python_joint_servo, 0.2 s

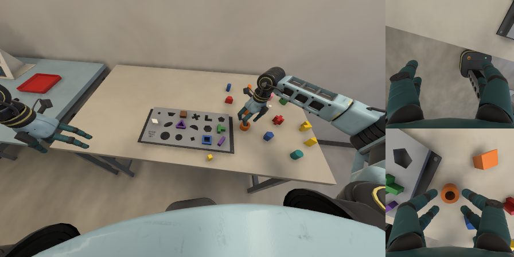R joints 63 64 -71 100 -102 87 -73, 471 -324 63, 0 0 -100, 29 -96 0, 43, tips 19 -29 131, 19 30 131, -19 30 131, -19 -29 131. L joints 87 91 -83 118 -88 94 -63, 378 398 165, 0 0 -100, 0 -100 0, 112, tips 19 66 131, 19 -66 131, -19 -66 131, -19 66 131. Torso joints 730. Base. Camera 123 -9 561, 55 -7 -83, -13 -99 0
right.servo_j([1.105, 1.120, -1.233, 1.739, -1.776, 1.520, -1.275])
right.gripper.move(0.043)
right.move_thumb(0.019, -0.029, 0.131)
right.move_index(0.019, 0.030, 0.131)
right.move_middle(-0.019, 0.030, 0.131)
right.move_ring(-0.019, -0.029, 0.131)
left.servo_j([1.521, 1.592, -1.445, 2.063, -1.535, 1.637, -1.099])
left.gripper.move(0.112)
left.move_thumb(0.019, 0.066, 0.131)
left.move_index(0.019, -0.066, 0.131)
left.move_middle(-0.019, -0.066, 0.131)
left.move_ring(-0.019, 0.066, 0.131)
torso.move(0.730)
base.move(0.000, 0.000, 0.000)

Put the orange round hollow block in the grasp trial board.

right.servo_j([1.093, 1.128, -1.239, 1.741, -1.784, 1.504, -1.279])
right.move_thumb(0.019, -0.030, 0.131)
